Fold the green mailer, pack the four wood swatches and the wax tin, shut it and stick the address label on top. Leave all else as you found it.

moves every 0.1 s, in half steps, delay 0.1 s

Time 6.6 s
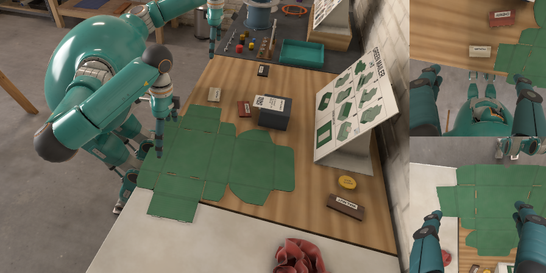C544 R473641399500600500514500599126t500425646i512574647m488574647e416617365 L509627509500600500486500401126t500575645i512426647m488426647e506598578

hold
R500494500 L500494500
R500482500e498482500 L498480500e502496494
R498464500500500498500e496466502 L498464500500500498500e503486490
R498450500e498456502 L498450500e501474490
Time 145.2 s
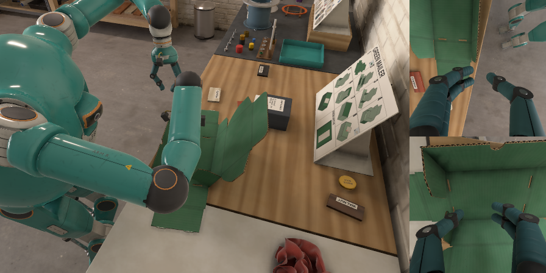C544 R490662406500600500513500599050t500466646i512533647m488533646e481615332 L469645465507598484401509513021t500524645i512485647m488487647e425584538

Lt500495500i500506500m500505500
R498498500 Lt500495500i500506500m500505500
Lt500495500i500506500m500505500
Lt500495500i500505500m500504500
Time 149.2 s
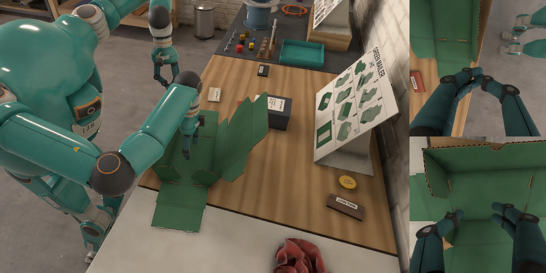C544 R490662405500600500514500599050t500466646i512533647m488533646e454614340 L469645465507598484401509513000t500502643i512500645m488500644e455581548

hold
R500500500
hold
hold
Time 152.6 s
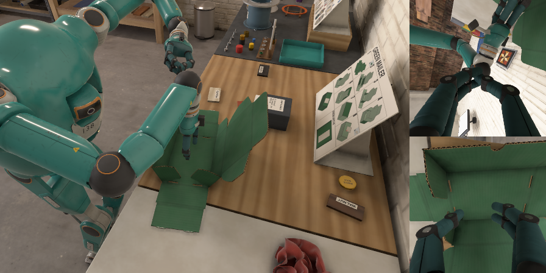C544 R490662405500600500514500599050t500466646i512533647m488533646e454614340 L485609436512509401590540515000t500502642i512500645m488500644e443587558

L581546544486436615500
L563556548486436613500e494514506
L545564551485438611500
L525566552485438607500
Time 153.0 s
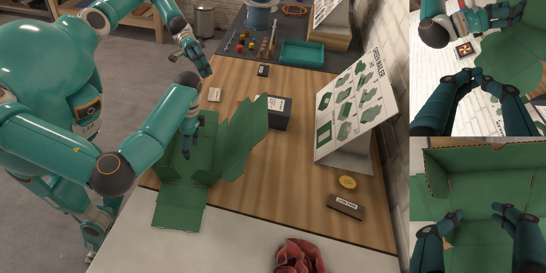C544 R490662405500600500514500599050t500466646i512533647m488533646e454614340 L503619445543527414514592536000t500502642i512500645m488500644e441589559

L503574548487440603500e496506504
L483568547489442598500e494506504
L467566544492446592500e494506504
L455556539494450586500e494504504
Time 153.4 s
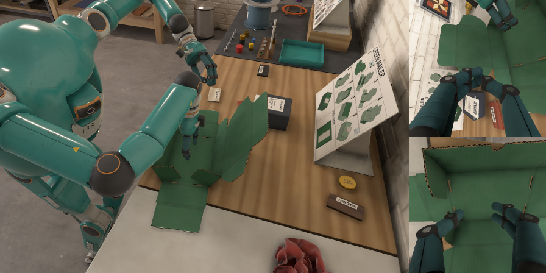C544 R489662405499600500514500599050t500466646i512533647m488533646e454614340 L505635456546556431433573515000t500502642i512500645m488500644e440590560

L448550535497454580500e496504502
L444540530499458574500e498506502
L440530526501460568500e498506502
L440524522504466560500e498504502
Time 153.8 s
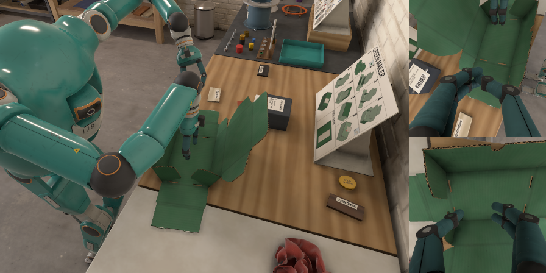C544 R490662405500600500514500599050t500466646i512533647m488533646e454614340 L494646464528578443404522483000t500502642i512500645m488500644e439591561

L441524518504470556500e500504500
L449508517505474546500e496500502
L455502515505480538500
L461504511506484532500
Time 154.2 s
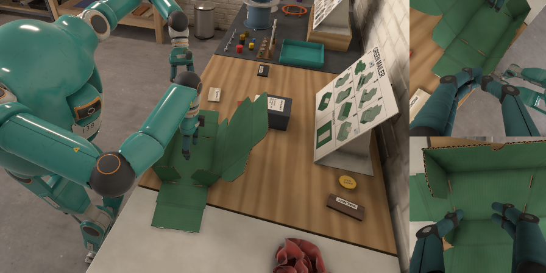C544 R490661405500600500514500599050t500466646i512533647m488533646e454613340 L481650469506586450409484461000t500502642i512500645m488500644e438591561

L469504508504488526500
L478500505503492518500
L486500503503494512500
hold
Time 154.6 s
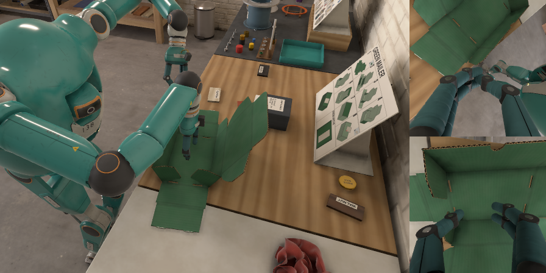C544 R490662405500600500514500599050t500466646i512533647m488533646e454613341 L473651471494588453419468451000t500502642i512500645m488500644e438590561

hold
R500520500 L484518495
R500540500 L469536490
R498550502 L461542487
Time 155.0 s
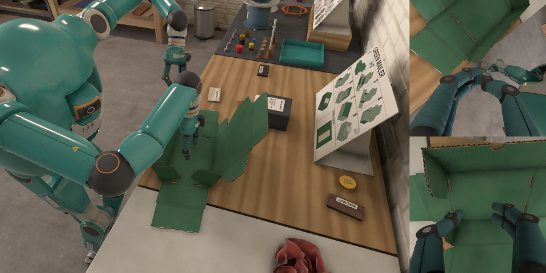C544 R490663405500600500514500599050t500466646i512533647m488533646e453614341 L472652471492588454420467450000t500502642i512500645m488500644e438591561

R498548502 L463540485
R498550502 L463540485
R498550502500498498500 L465540486
R500536502 L477538486
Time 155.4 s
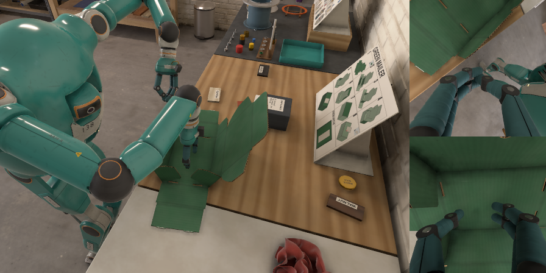C544 R489674406499600500514500599050t500466646i512533647m488533646e452620341 L463661468492588454420467450000t500502642i512500645m488500644e438594562

R500522500 L491538485
R500514500 L497540484
R500514498 L497540482
R502514498 L495540484
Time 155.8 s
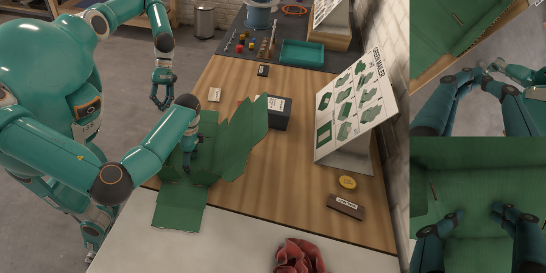C544 R489680406500600500513500599050t500466646i512533646m488533646e451623341 L460670465492588454420467450000t500502642i512500645m488500644e440603561

R502520498 L499538488
L519530491
L538522495500502500500
Ri500502501 L542506499500508496500
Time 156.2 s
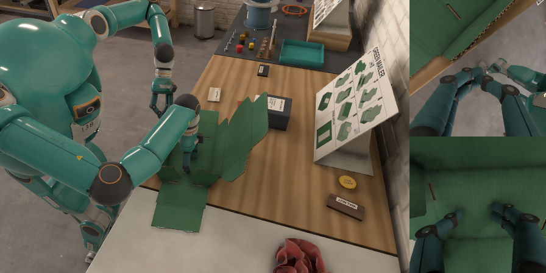C544 R489680406501600500513500599050t500465645i512532646m488532646e451623341 L460678462492588454420467450000t500502642i512500645m488500644e443613559

Rm500502501 L534496502501514492500
L528490502499516490500
Ri500503501 L526488502499516492500
Rt500501501i500503502 L526488502501516492500
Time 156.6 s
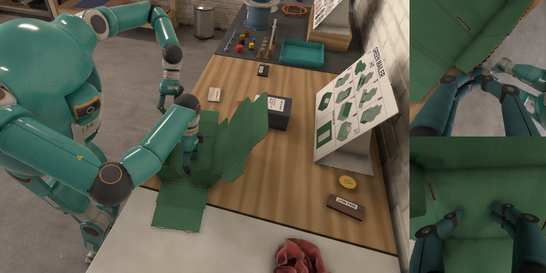C544 R489680406501600500513500599050t500465645i512532646m488532646e451623341 L468678462492588454414470458000t500502642i512500645m488500644e445614557

Rm500503502 L524490498501516490500
Ri500504502 L524492496499518490500
L522492495499518492500
Rt500502500 L522492495501516492500
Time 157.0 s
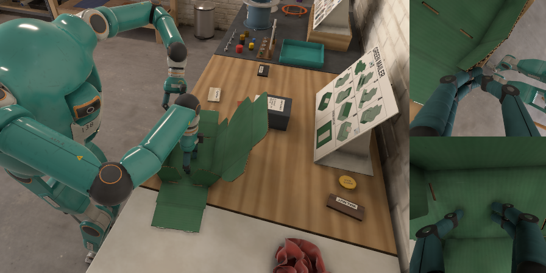C544 R489680406501600500513500599049t500465646i512532646m488532647e451623341 L472676462492589455408476469000t500502642i512500645m488500644e447614556

Rm500504501 L521494491501516490500
Ri500505501 L521496491501516490500
L521494491499518492500
L519494489499518492500
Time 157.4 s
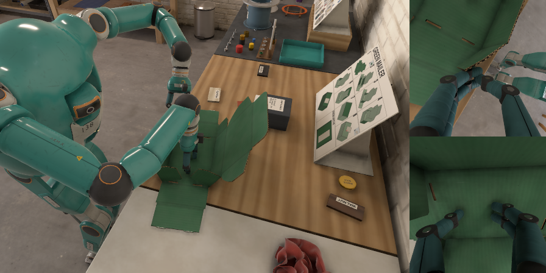C544 R489680406501600501513499599049t500466646i512532647m488532647e451623341 L476674460493589456404482480000t500502642i512501645m488500644e450616554

Rm500504501 L519494487501516492500
L519494487501516492500
Ri500505501 L519494487501518492500
L517496487499520492500
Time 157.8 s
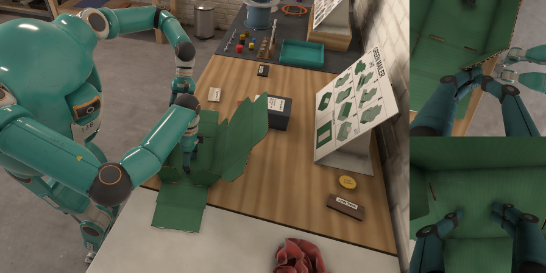C544 R489680406501600501513499599049t500466645i512532646m488533647e451623341 L480673458492590456401488493000t500502642i512501645m488500644e453617551

Rt500501500m500504501 L515496485497520492500
L515496485497520492500
L513498485497520492500
L509498485497522492500
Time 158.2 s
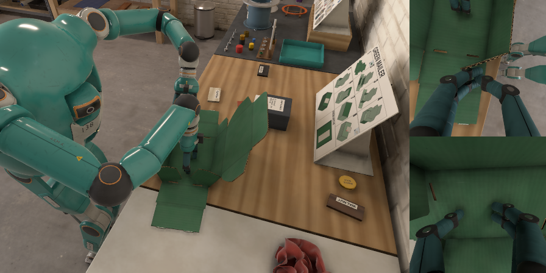C544 R489680406501600501513499599049t500466645i512532646m488533647e451623341 L483672455492589456400495508000t500502642i512501645m488500644e456619548

Ri500506502 L509498487497522492500
Rm500505501 L507498484497522492500
L507498482497522492500
Rt500500501 L507498484495522492500
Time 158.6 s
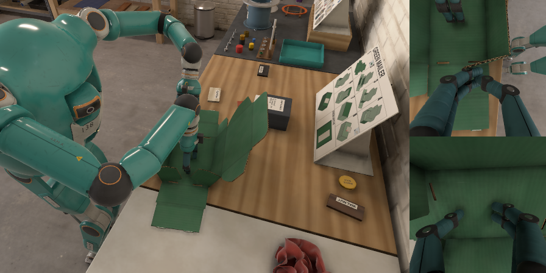C544 R489680406501600501513499599049t500466645i512533647m488533647e451623341 L484671452490589455403501524000t500502642i512500645m488500644e458621545

L505498486495522492500
L505498486495522492500
Ri500506501 L505500484495522492500
L503500482495524492500
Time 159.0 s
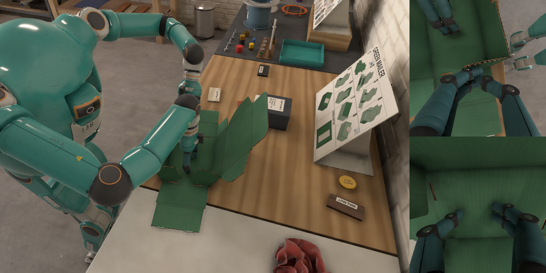C544 R489680406501600501513499599049t500466646i512533647m488533647e451623341 L485670448488588453409508540000t500502642i512501645m488500644e460622543

L499500484497522492500
L499502486497522492500
L501502484495522492500
Rt500499500 L501502484494520494500
